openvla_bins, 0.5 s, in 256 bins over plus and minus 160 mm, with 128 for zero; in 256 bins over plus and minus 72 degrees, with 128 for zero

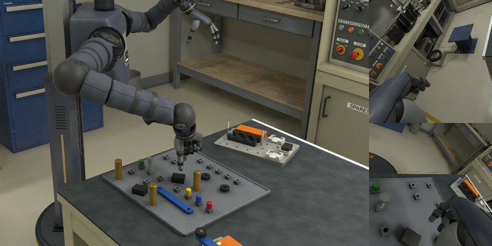R -5 117 1536, -2 91 40, 18 -39 90, 30, tips 15 16 124, 15 77 125, 7 44 74, -10 40 66, -21 40 59. L 76 -346 2133, -3 91 40, -100 -2 -4, 96, tips 15 12 123, 21 -106 124, 4 -106 125, -12 -107 122, -28 -104 102. Base. Camera 802, 3 -91 -41

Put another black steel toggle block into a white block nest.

120 142 129 128 128 128 80 128 128 128 128 128 128 128 128 128 128 128 128 128 128 128 128 128 128 128 128 128 255 128 128 128 128 128 128 128 128 128 128 128 128 128 128 128 128 128 128
